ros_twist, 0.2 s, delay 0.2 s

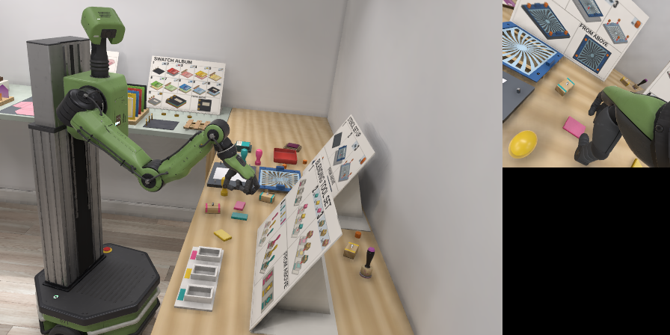R 647 -142 50, -10 -3 -99, 99 8 -10, 24, tips 16 20 106, 17 74 107, 6 44 75, -10 40 66. Base. Camera 971 -1359 675, -21 90 -39, 96 27 10

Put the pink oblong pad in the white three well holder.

twist: {linear: {x: 0.015, y: 0.019, z: -0.107}, angular: {x: 0.02, y: 0.04, z: 0.05}}
gripper: {position: 0.024}
thumb: {thumb_x: 0.000, thumb_y: 0.000, thumb_z: 0.000}
index: {index_x: 0.000, index_y: 0.000, index_z: 0.000}
middle: {middle_x: 0.000, middle_y: 0.000, middle_z: 0.000}
ring: {ring_x: 0.000, ring_y: 0.000, ring_z: 0.000}
cmd_vel: {linear: {x: 0.000, y: 0.000}, angular: {z: 0.00}}
